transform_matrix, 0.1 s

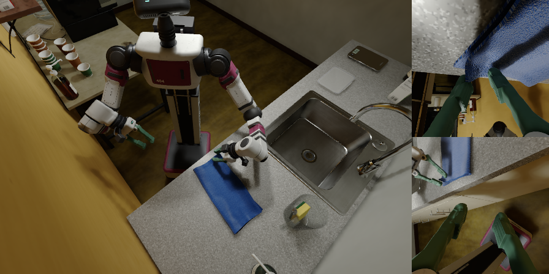R 401 -68 1076, 14 65 -75, 22 -76 -61, 38. L 377 229 945, -16 -57 -80, 98 -17 -8, 24. Camera 786 197 1791, -51 -3 -86, -7 100 1
right matrix: 0.966 0.216 0.144 0.401 0.074 -0.760 0.646 -0.068 0.249 -0.613 -0.749 1.076; gripper: 0.038
left matrix: 0.097 0.982 -0.164 0.377 0.800 -0.175 -0.574 0.229 -0.592 -0.075 -0.802 0.945; gripper: 0.024

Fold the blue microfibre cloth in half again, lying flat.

right matrix: 0.966 0.216 0.144 0.401 0.074 -0.759 0.646 -0.068 0.250 -0.614 -0.749 1.076
left matrix: 0.099 0.982 -0.161 0.377 0.802 -0.175 -0.572 0.229 -0.590 -0.073 -0.804 0.946
